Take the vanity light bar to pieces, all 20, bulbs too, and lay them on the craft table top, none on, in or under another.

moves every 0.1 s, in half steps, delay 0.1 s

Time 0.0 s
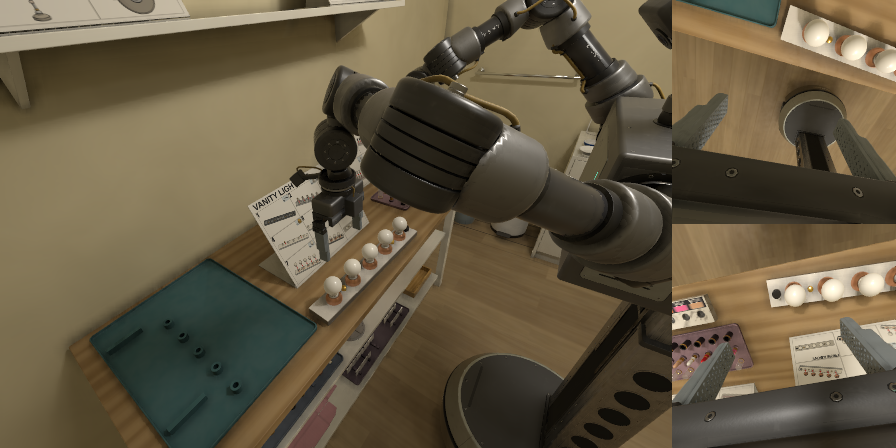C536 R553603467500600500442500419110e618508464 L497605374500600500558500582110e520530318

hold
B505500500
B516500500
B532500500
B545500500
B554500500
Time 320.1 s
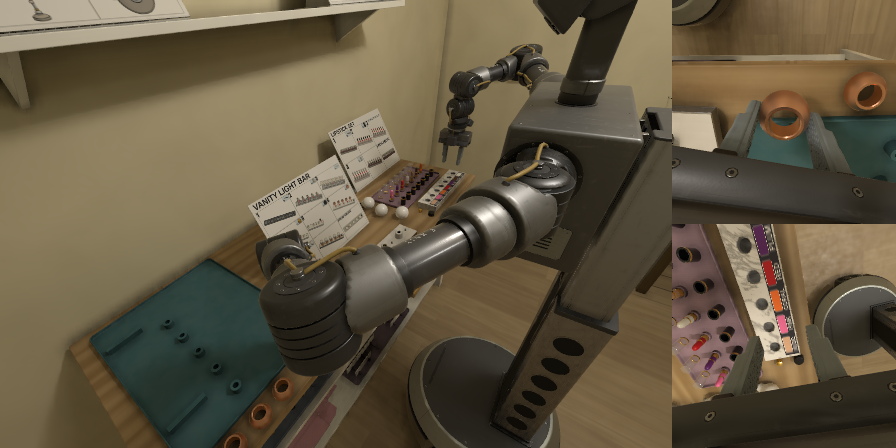C536 R608640535500600500579500439045e664555550 L471670356500600500422500437048e489574305

L486536477
L495536492
L498534498
L500530500500500500500e493502514
L500522500
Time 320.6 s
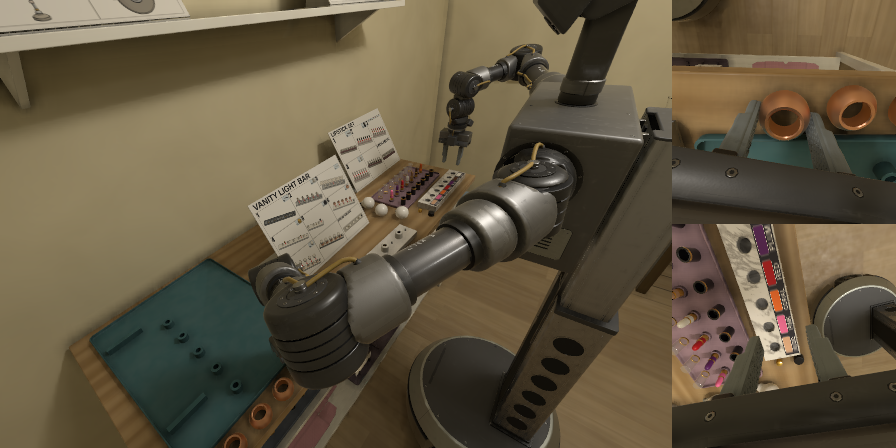C536 R608640535500600500579500439045e664555550 L468679350500600500424500435048e490577304

L502512500
L502508500
hold
L500502500
hold
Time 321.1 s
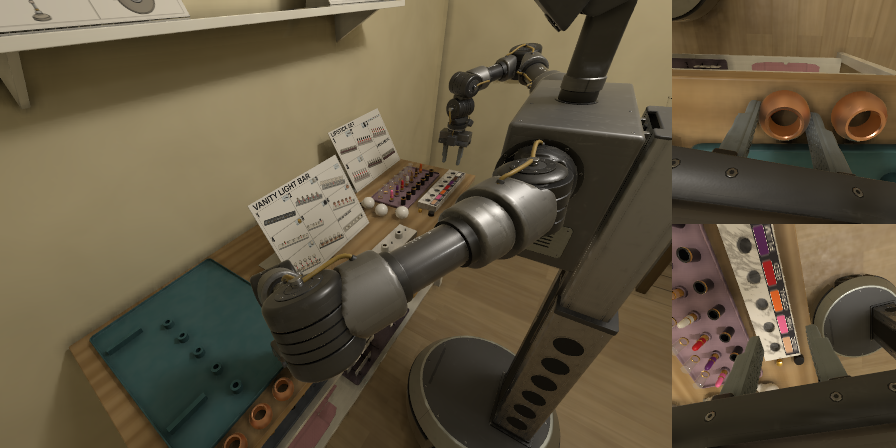C536 R608640535500600500579500439045e664554550 L468683350500600500424500435048e489578306

L500500500
hold
hold
L500500500500500500514
L500500500500500500512
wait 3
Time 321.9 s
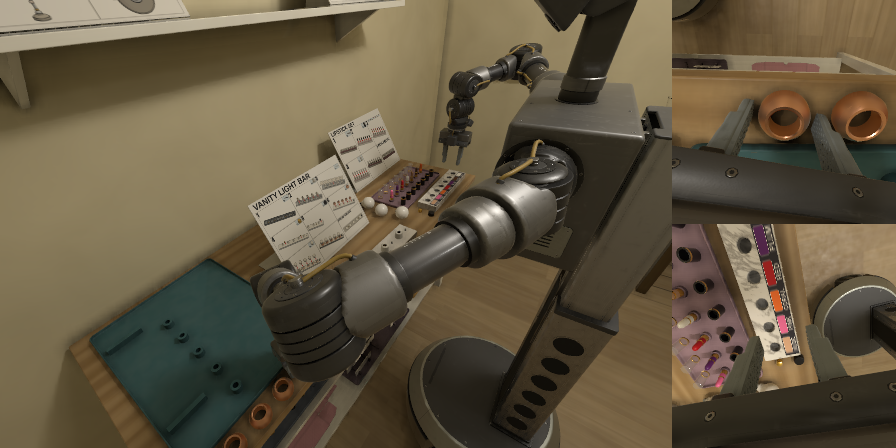C536 R608640535500600500579500439045e664554550 L468683351500600500424500435060e489578306

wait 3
L500494500
L500486502
L502476502
L504466504500500500497
L507452515500500500507
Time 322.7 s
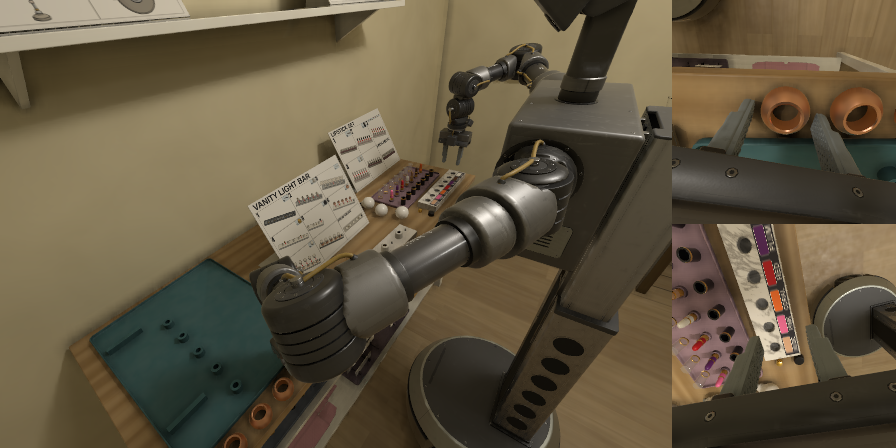C536 R608640535500600500579500439045e664554550 L468680351500600500424500435060e490577305

L514446531500502500506
L523448552500504500506
L531460568498506498506
L536476583498508498506
L538490591500508500506
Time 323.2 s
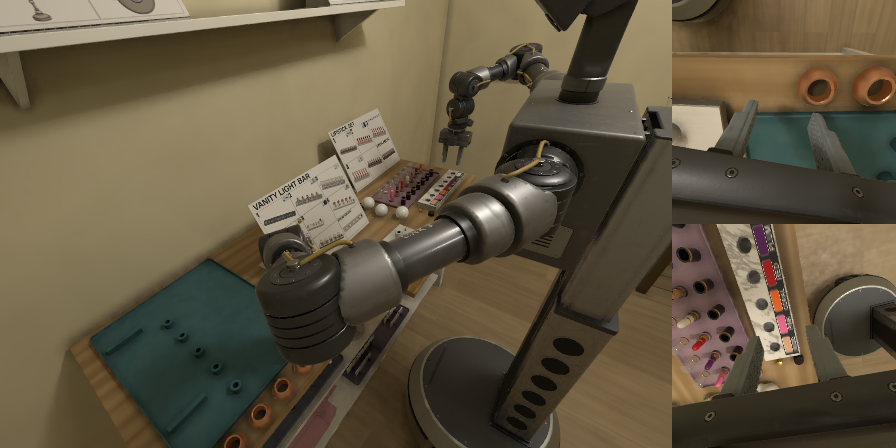C536 R608640535500600500579500439045e664554550 L473667362500600500422500437051e488573308

L540494595500508500506
L540494595500508500506
L542494597500508500506
L544496597500510500506
L544500591500510498506
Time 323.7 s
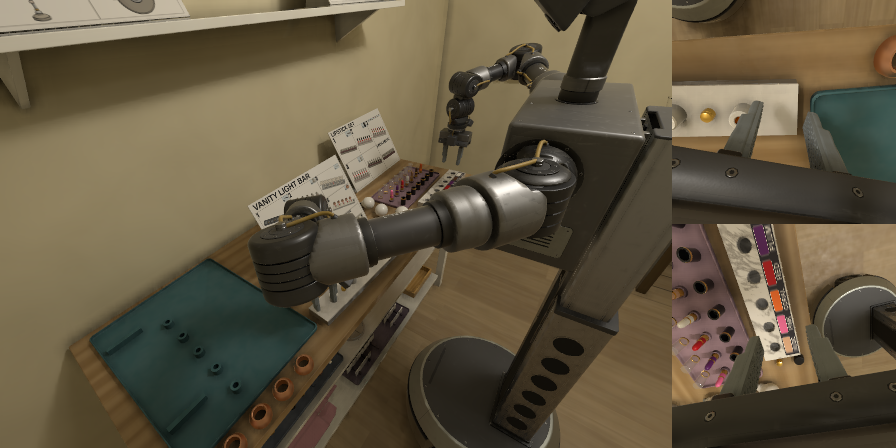C536 R608640535500600500579500439045e664554550 L483666387499600500418499443041e480574329

L543506575500508498506
L540512561502508500506
L535516548502508500506e496498562
L524516534500506500506
L514510523500504500500
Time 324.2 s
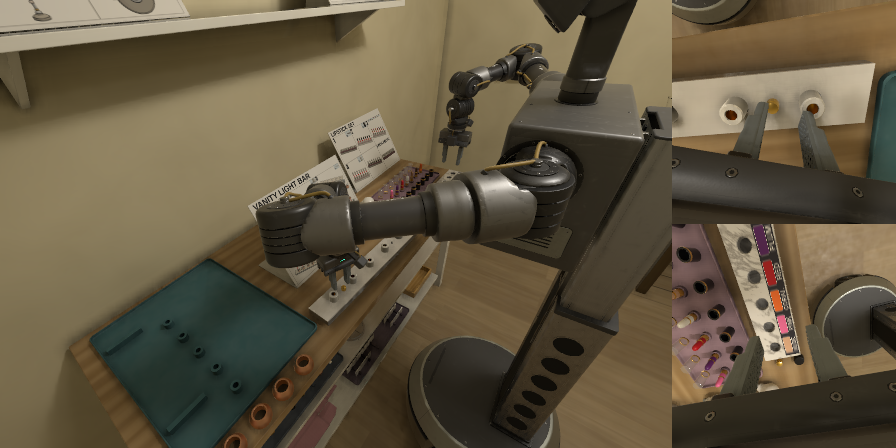C536 R608640535500600500579500439045e664555550 L493669403500600500414500449031e477576349

L507504511
hold
hold
hold
hold
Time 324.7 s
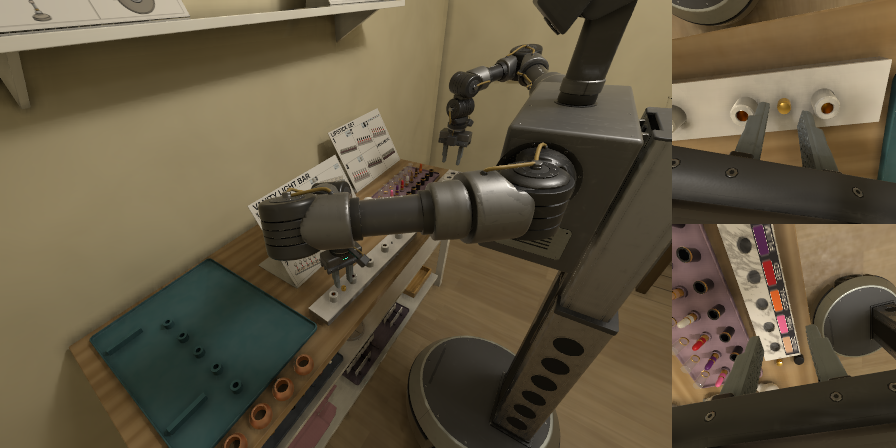C536 R608640535500600500579500439045e664555550 L494669405500600500413500450031e477576353

L500504502
L500508502500500500503
L498514500
L498518500500500500496
L498522500
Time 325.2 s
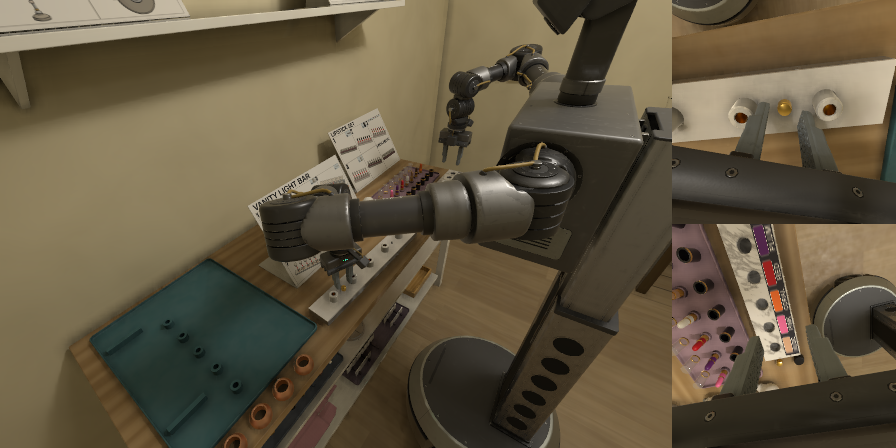C536 R608640535500600500579500439045e664555550 L494672406500600500413500450031e477577353

L500522500
L500518498500500500506
L500512498
hold
hold
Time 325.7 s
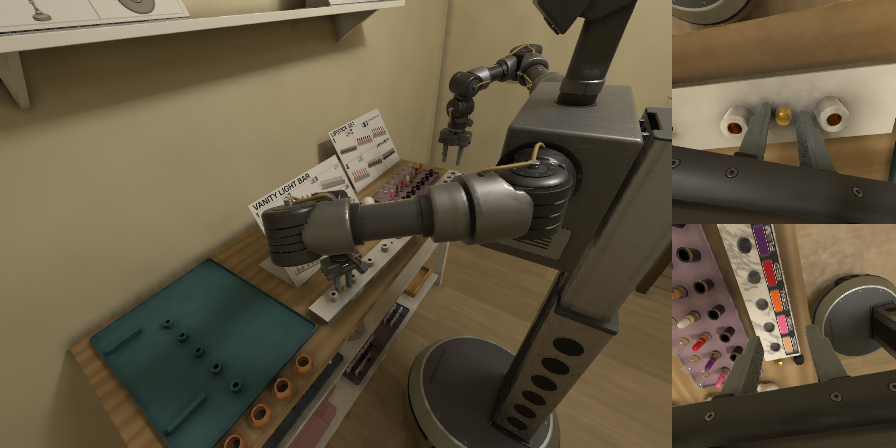C536 R608640535500600500579500439045e664555550 L494676405500600500413500450027e477580354

L500500500
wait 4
L500500500500500500495
hold
L500500500500500500495
L500500500500500500495
hold
L500500500500500500495
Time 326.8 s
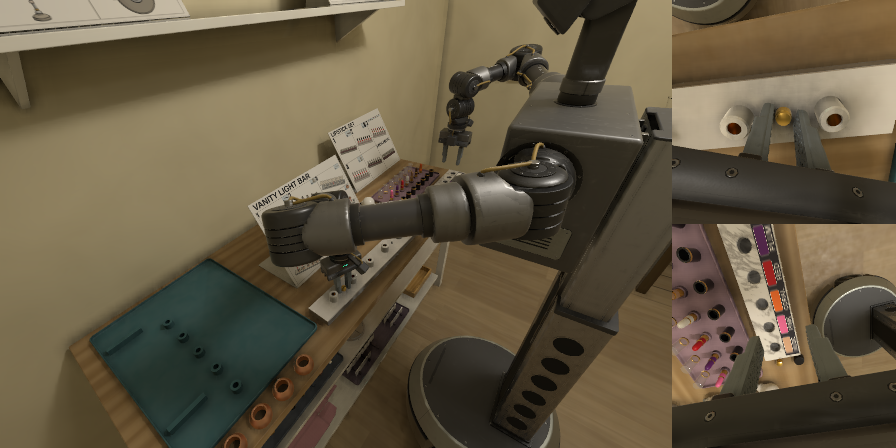C536 R608640535500600500579500439045e664555550 L494676406500600500413500450022e477581354

L500500500500500500495
L500500500500500500495
L500500498500500500495
hold
L500500498500500500495
hold
hold
L500498500
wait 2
L500496500
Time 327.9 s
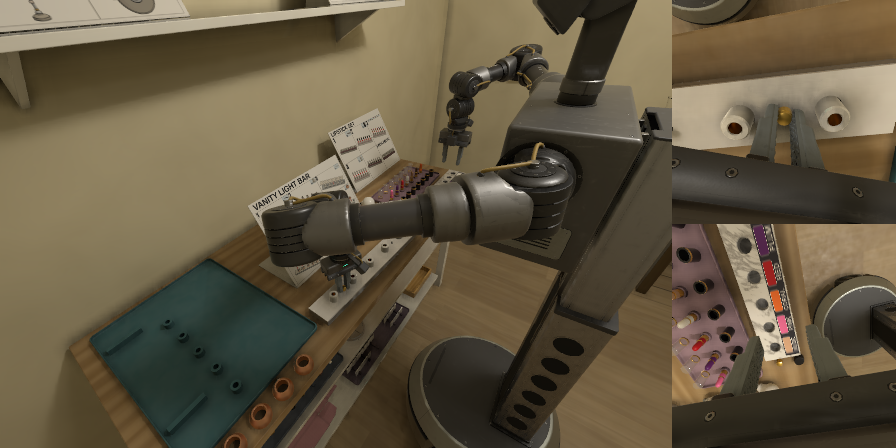C536 R608640535500600500579500439045e664555550 L494676406500600500413500450015e477581354

hold
L500496500
hold
hold
hold
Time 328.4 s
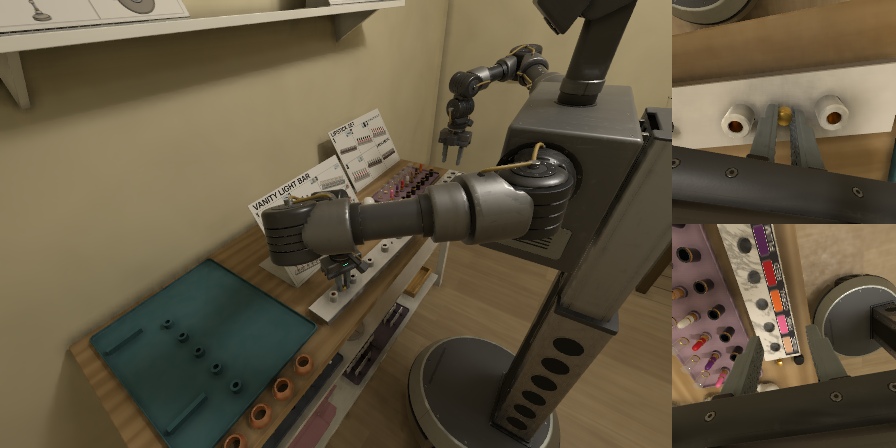C536 R608640535500600500579500439045e664555550 L494675406500600500413500450015e477580354

L500496498
L500490498
L502484496
L509480493500496500500
L521480491500490500500
L533484488500484500500e500480504
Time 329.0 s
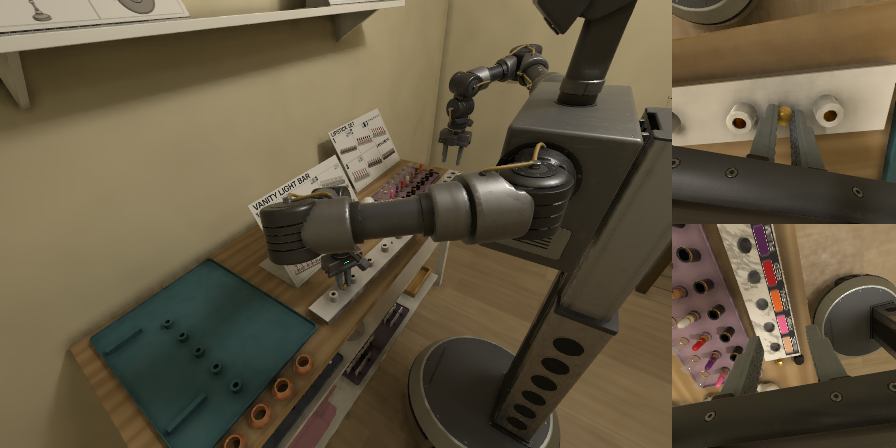C536 R608640535500600500579500439045e664555550 L495672405500600500414500448015e477579353

L545494487500478500500e499478514
L553502488500474500500
L551514485498472500500
L543520489500474498500
L529532492500480498500
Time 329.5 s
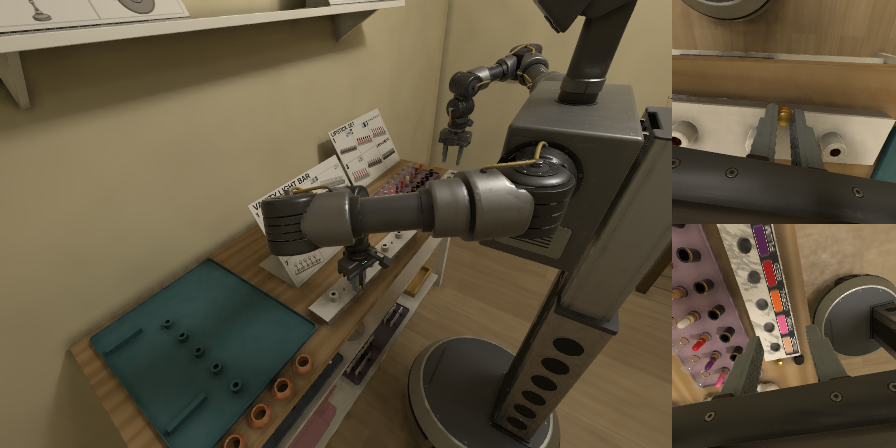C536 R608640535500600500579500439045e664555550 L507672402500600500427500432015e477577355

L514536495500486500500
L506534496
L502530496
L500522498
L500514498
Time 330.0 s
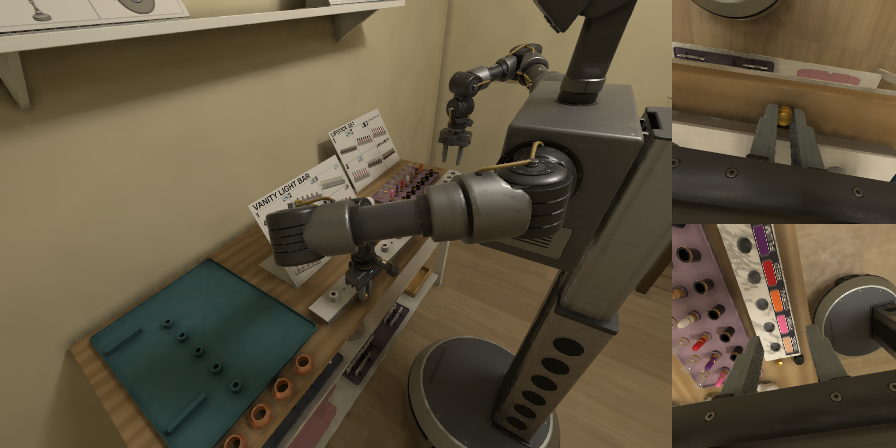C536 R608640535500600500579500439045e664555550 L510680400500600500433500426015e478584356

L500508500
L500506500
hold
hold
L500500500500500500515
L500500500500500500514
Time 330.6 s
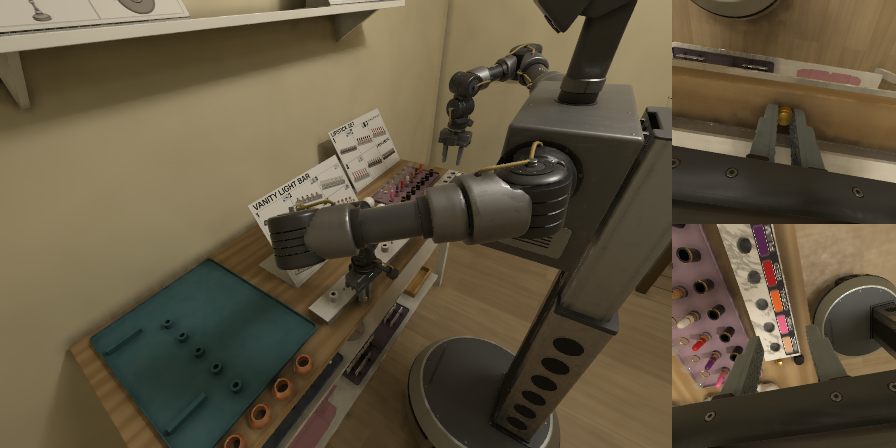C536 R608640535500600500579500439045e664555550 L510682400500600500433500426015e478586356

hold
hold
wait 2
L502494498
L502486498
L502474500
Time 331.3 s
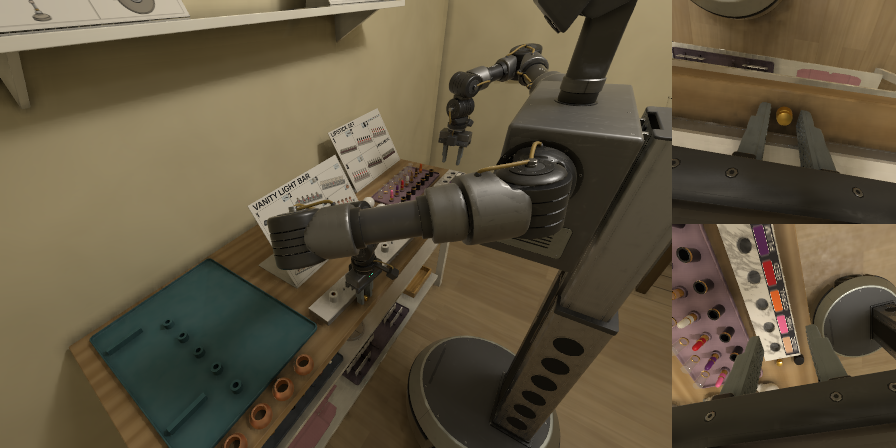C536 R608640535500600500579500439045e664555550 L510682400500600500433500426029e478585356

L502466502500502500505
L502460504500510500500
L503458510500518500507e497462514
L505458520500528500500
L502464528500536500503
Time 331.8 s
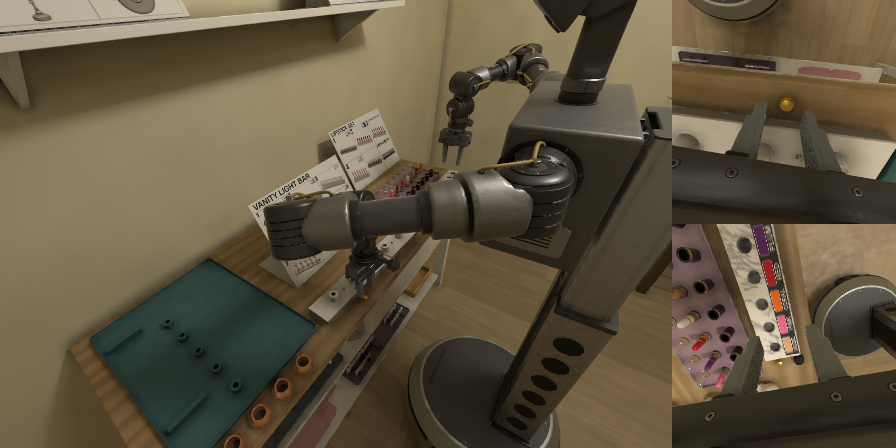C536 R608640535500600500579500439045e664554550 L510673401500600500428500431036e477579357

L504474530500538500500
L504482534500540500503
L506490532500540500500
L506494530500540500503
L508498531500540500500
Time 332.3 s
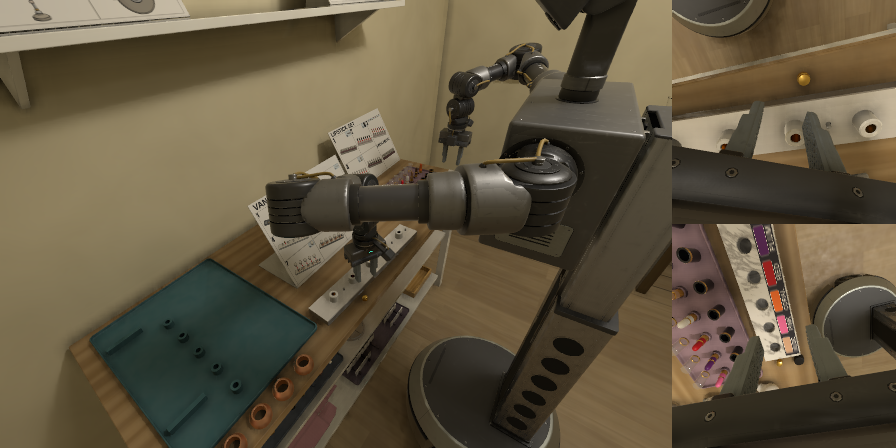C536 R608640535500600500579500439045e664554551 L511667409500600500409500458042e478574365

L510498533500540500503
L510498533500540500500
L510496533500540500503
L508496533500540500500
L508498533500540500503e508490535
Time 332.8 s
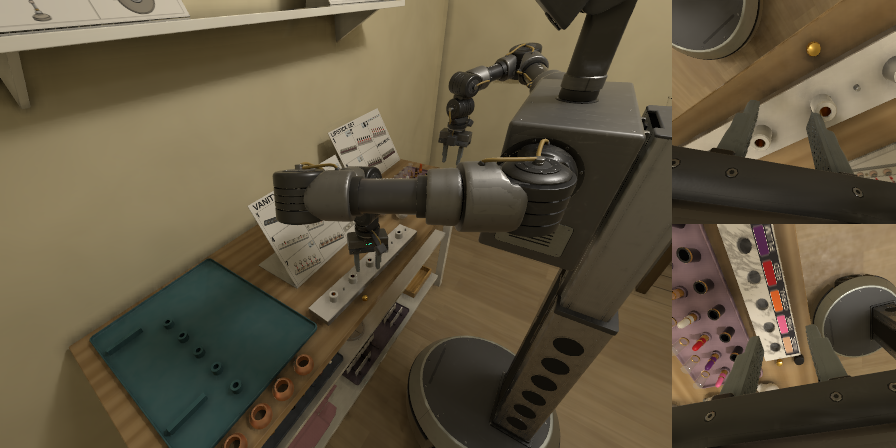C536 R608640535500600500579500439045e664554551 L514666417500600500400500492051e479573374

L506498532500540500500
L506498532500540500503
L504498530500538500500
L504504526500538500500
L504508522500540500500
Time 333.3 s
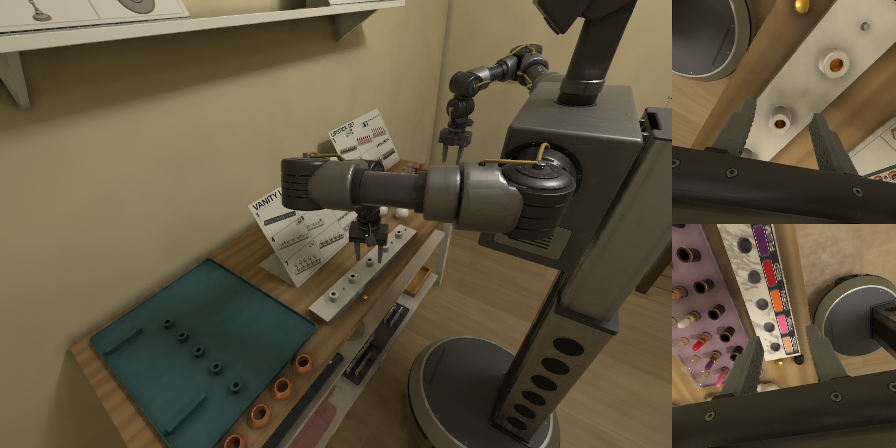C536 R608640535500600500579500439045e664555550 L515666425500600500404500527057e482572382

L503510518500540500500
L503510516500538500500
L503508514500534500505
L503506510500526500500
L502504506502518500500
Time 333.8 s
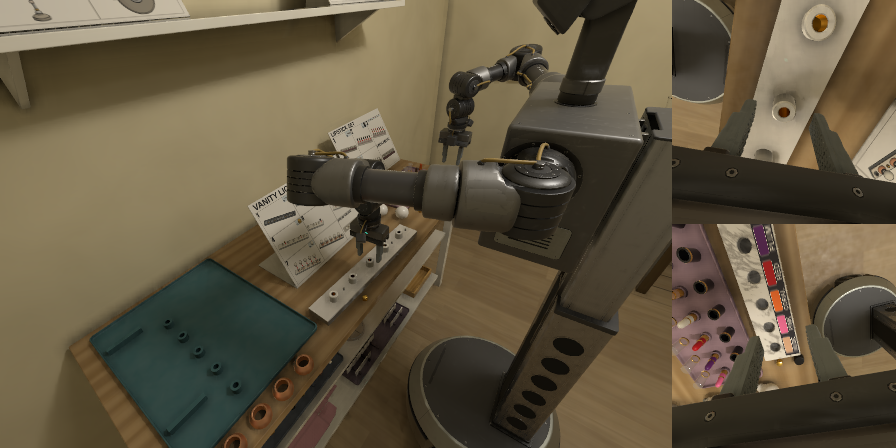C536 R608640535500600500579500439045e664555550 L516668430500600500419500558061e484573387

L500502502502510500497
hold
hold
hold
hold
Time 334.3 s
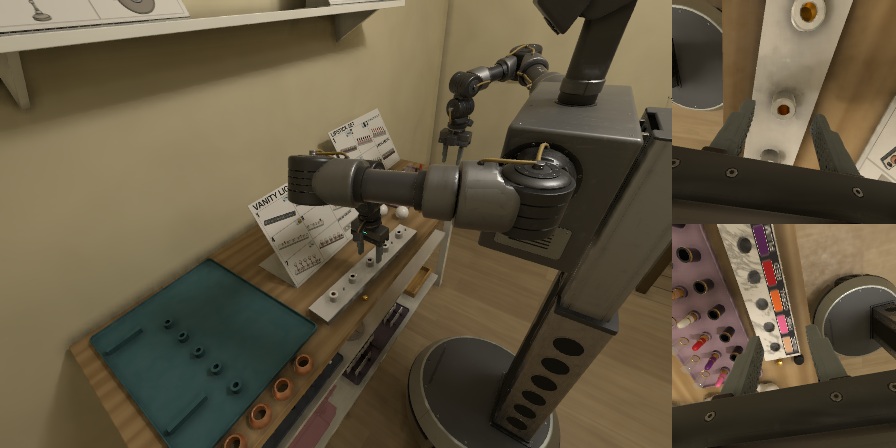C536 R608640535500600500579500439045e664555550 L516669431500600500424500565059e484573388

hold
L500502500
L500508500
L498516500
L498522500
L500524498
L500524498
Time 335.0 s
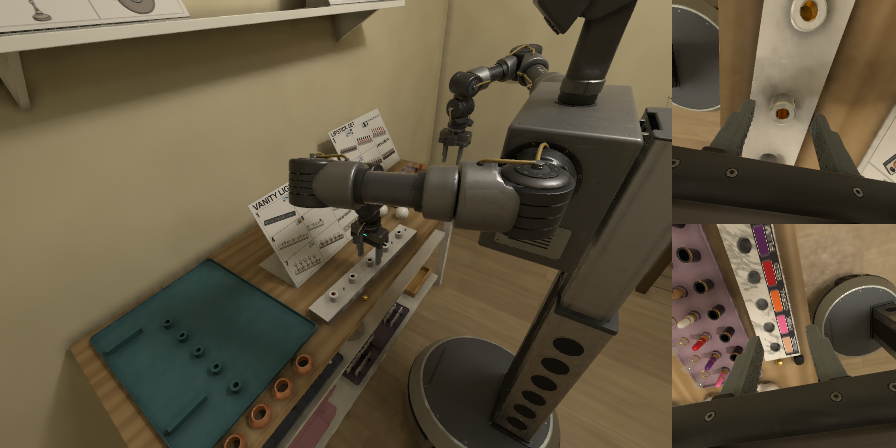C536 R608640535500600500579500439045e664555550 L516671431500600500424500565059e484575388

L500518498
L500512500
hold
hold
hold
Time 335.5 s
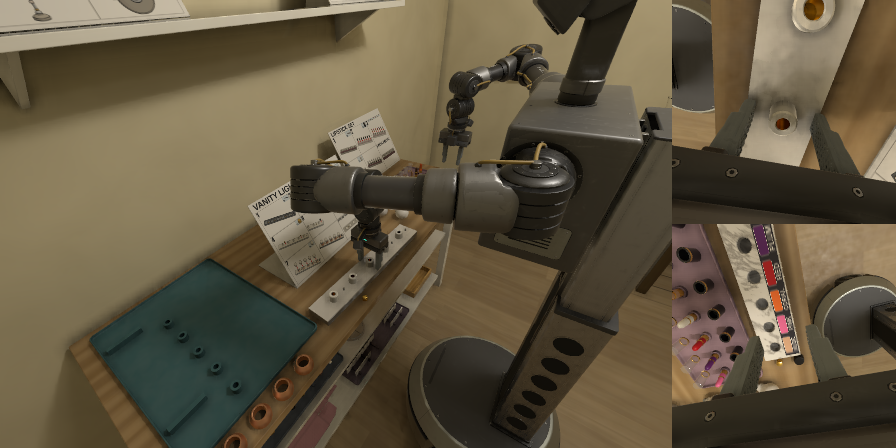C536 R608640535500600500579500439045e664555550 L516675431500600500424500565059e484578388

hold
L498502498
hold
L500504500
L502504500
L502506500
L500506498
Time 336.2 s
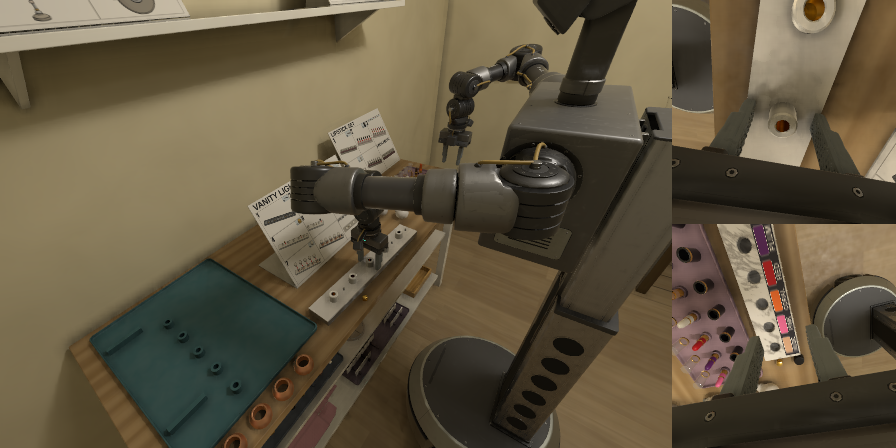C536 R608640535500600500579500439045e664555550 L516676431500600500424500565059e484579388

L500506498
hold
L500508500
hold
L500508498500500500500
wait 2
L500506498
hold
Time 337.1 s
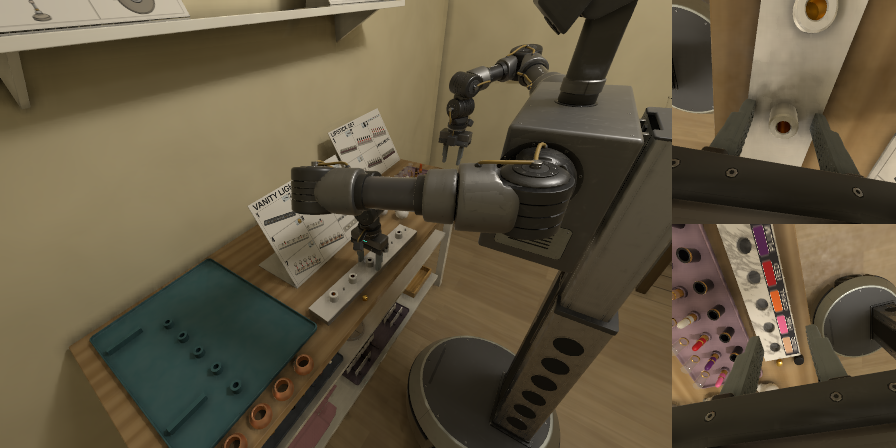C536 R608640535500600500579500439045e664555550 L516677431500600500424500565058e484579388

L500504500
L500502500
L500500500
hold
L502498500
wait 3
L498500500500500500525
hold
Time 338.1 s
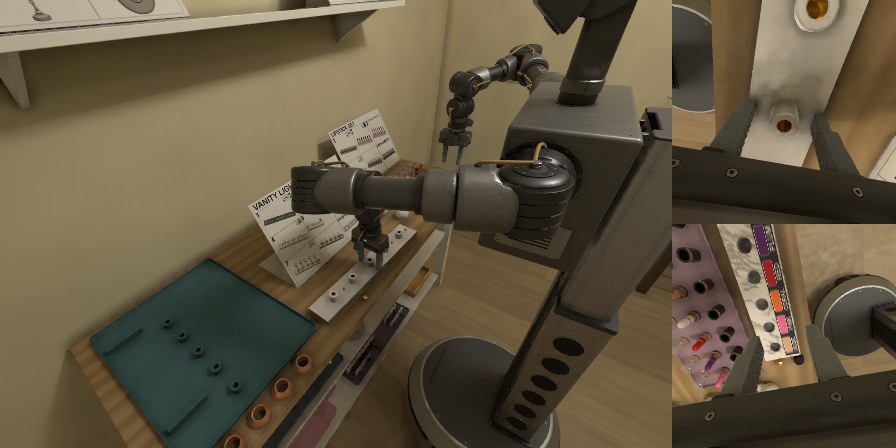C536 R608640535500600500579500439045e664555550 L516676431500600500424500565059e484579388

hold
hold
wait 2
L502502498
hold
L502504498
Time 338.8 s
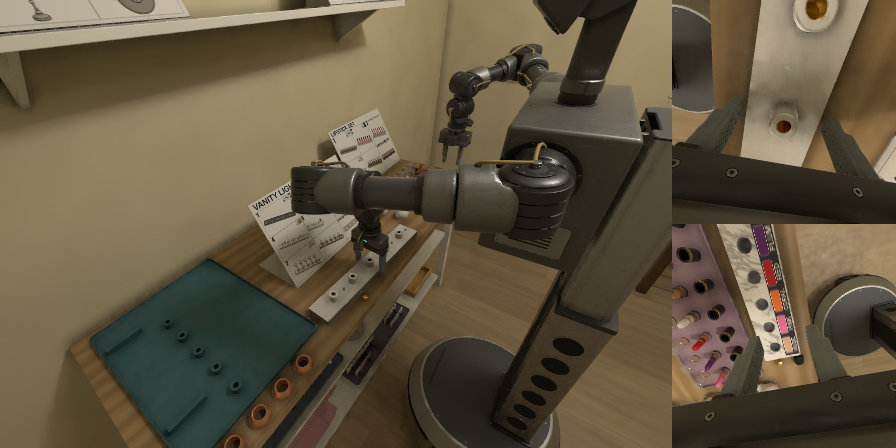C536 R608640535500600500579500439045e664555550 L516677431500600500424500565084e484579388

Le502496504
L500502500
L500500502
hold
hold
L500500500
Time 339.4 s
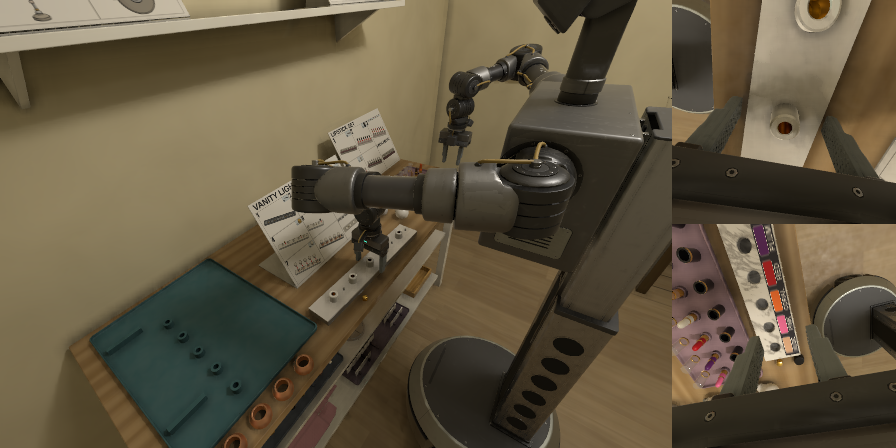C536 R608640535500600500579500439045e664555550 L516677431500600500424500565084e484579388

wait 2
L500500500500500500495
L498500500
L498500500500500500495
L500500500500500500504
L500500500500500500504
L500500500500500500504
L500500500500500500504
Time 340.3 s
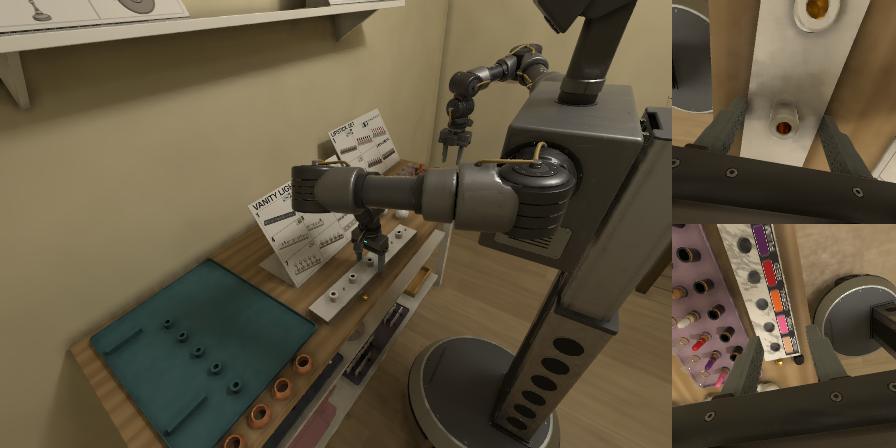C536 R608640535500600500579500439045e664555550 L516677431500600500424500565075e484579388

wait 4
L500498500
L498496500
L498494500
hold
L500496500
L500496500
L500494500
